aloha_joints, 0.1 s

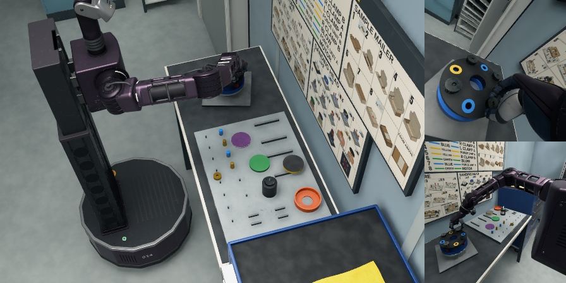R joints 102 21 -123 91 -87 25 -165, 538 30 117, 0 0 -100, 56 83 0, 21, tips 13 22 105, 21 55 105, 5 56 105, -8 33 56, -18 33 50. Torso joints 590. Base. Camera 129 -1400 1577, 12 61 -78, 96 -28 -7
[1.785, 0.375, -2.147, 1.588, -1.526, 0.442, -2.883, 0.26, 0.013, 0.022, 0.105, 0.021, 0.055, 0.105, 0.005, 0.056, 0.105, -0.008, 0.033, 0.056, -0.018, 0.033, 0.050, 0.590, 0.000, 0.000, 0.000]

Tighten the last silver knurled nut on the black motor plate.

[1.813, 0.360, -2.189, 1.615, -1.643, 0.424, -2.684, 0.08, 0.013, 0.026, 0.104, 0.020, 0.052, 0.104, 0.005, 0.055, 0.104, -0.008, 0.033, 0.056, -0.018, 0.033, 0.050, 0.590, 0.000, 0.000, 0.000]
